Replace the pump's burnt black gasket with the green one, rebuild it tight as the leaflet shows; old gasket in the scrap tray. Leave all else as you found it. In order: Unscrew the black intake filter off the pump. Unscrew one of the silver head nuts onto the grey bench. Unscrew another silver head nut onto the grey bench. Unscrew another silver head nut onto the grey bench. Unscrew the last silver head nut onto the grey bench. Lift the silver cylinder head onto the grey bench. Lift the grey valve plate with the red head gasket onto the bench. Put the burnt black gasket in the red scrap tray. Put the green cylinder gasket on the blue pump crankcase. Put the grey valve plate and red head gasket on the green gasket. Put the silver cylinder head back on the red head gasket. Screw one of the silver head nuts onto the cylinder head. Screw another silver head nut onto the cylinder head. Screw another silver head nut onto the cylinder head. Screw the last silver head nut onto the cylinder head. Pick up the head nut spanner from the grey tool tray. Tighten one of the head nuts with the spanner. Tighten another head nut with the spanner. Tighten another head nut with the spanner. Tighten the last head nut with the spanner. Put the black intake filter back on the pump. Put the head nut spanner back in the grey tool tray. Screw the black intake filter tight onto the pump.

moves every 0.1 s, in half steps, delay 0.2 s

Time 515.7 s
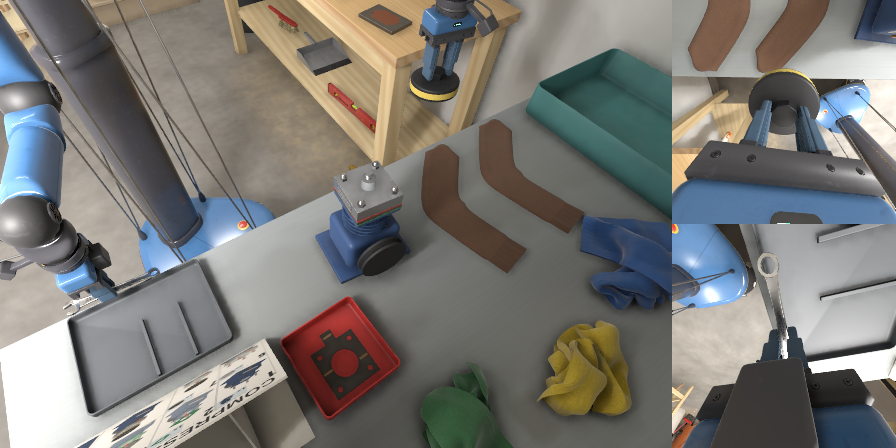C555 R391671329501600500548500412013e357616401 L554624432500600500407500463036e482577463

B501501500
B508503500
B516505500
B520506500
B519507500
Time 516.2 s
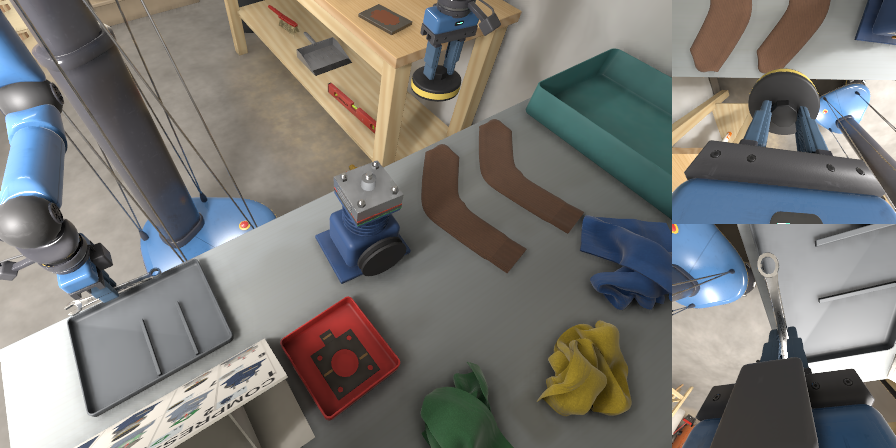C555 R394671328501600500548499412013e361616401 L556623431501600500407500463036e485577463

B515505500
B508502500
hold
hold
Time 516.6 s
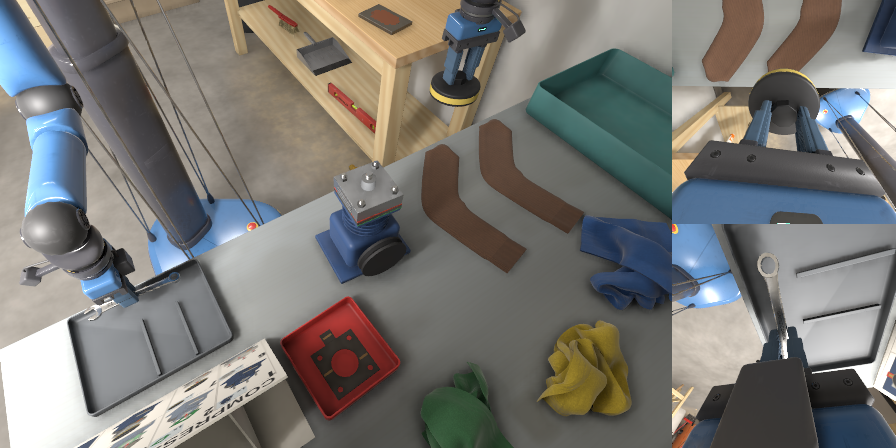C555 R403671326500600500548500412013e367616399 L566625429499600500407499463036e492577461

hold
hold
hold
hold
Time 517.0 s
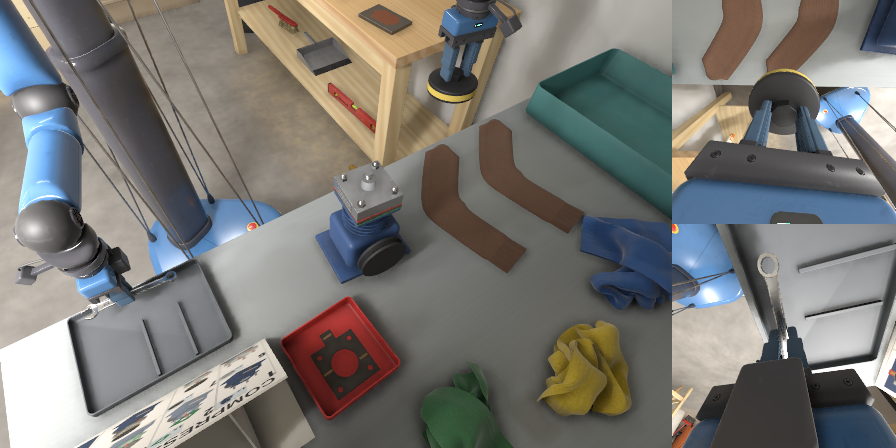C555 R400671327501600500548499412013e367616399 L563623430500600500407500463036e491577461

hold
hold
hold
hold
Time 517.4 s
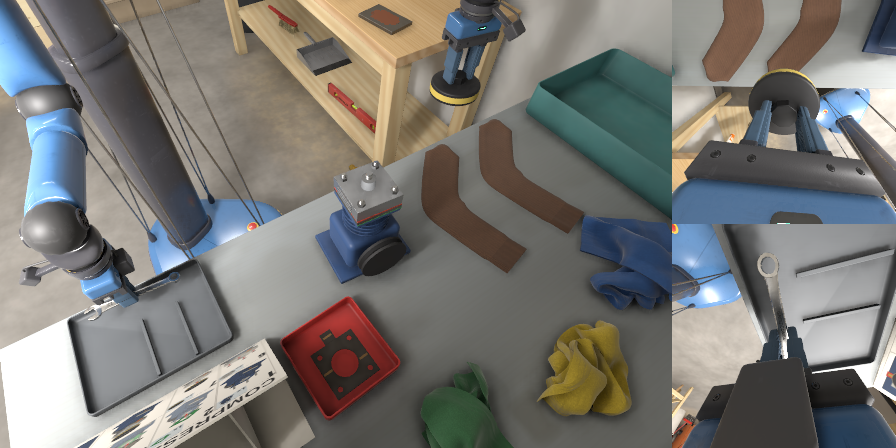C555 R402671326500600500548500412013e367616399 L565624429500600500407500463036e492577461

hold
hold
hold
hold
